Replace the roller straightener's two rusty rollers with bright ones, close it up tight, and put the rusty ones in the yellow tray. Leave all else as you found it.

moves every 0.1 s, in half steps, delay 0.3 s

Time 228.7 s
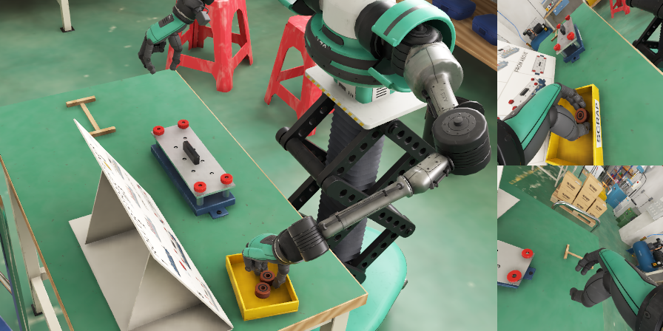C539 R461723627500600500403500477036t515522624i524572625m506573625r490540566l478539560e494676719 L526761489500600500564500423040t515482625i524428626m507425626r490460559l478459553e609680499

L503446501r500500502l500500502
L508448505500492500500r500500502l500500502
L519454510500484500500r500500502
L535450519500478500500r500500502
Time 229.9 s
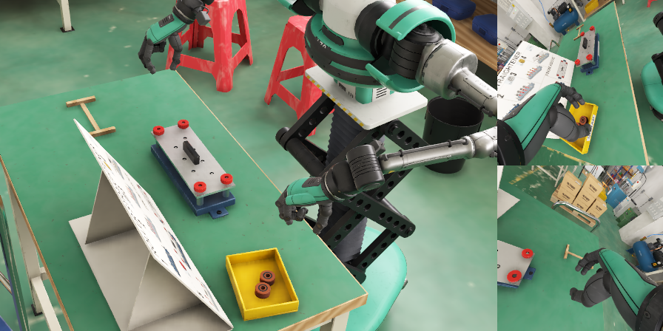C539 R461723627500600500403500477036t515522624i524572625m506573625r490540566l478539560e494676719 L545728499499600499587500451041t515481624i524425626m507425625r490460566l479461559e643677512

hold
L498498501
hold
hold
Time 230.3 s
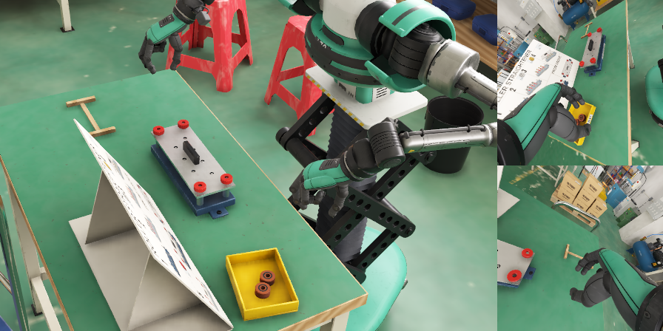C539 R461723627500600500403500477036t515522624i524572625m506573625r490540566l478539560e494676719 L549723501500600500591500458041t515481624i524425626m507425625r490460566l479461559e648678516

hold
hold
hold
hold
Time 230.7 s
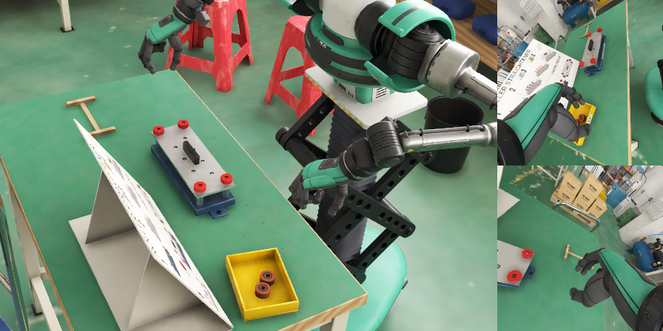C539 R461723627500600500403500477036t515522624i524572625m506573625r490540566l478539560e494676719 L549723501500600500590500457041t515481624i524425626m507425625r490460566l479461559e647678515

hold
hold
hold
hold
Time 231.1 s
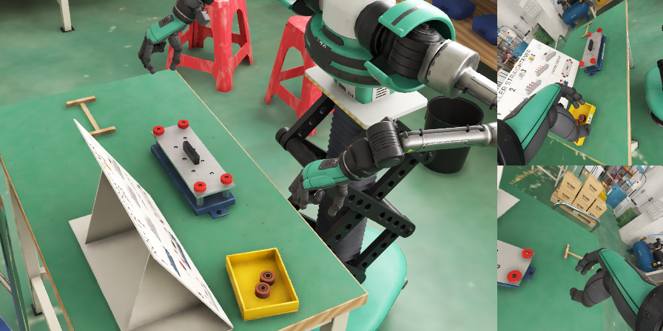C539 R461723627500600500403500477036t515522624i524572625m506573625r490540566l478539560e494676719 L549723501500600500590500457041t515481624i524425626m507425625r490460566l479461559e647678515

hold
hold
hold
hold
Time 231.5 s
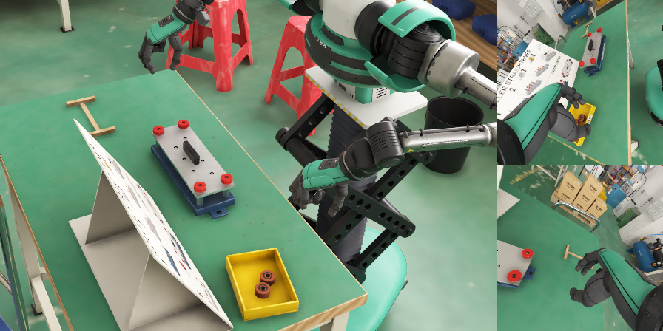C539 R461723627500600500403500477036t515522624i524572625m506573625r490540566l478539560e494676719 L549723501500600500590500457041t515481624i524425626m507425625r490460566l479461559e647678515

done
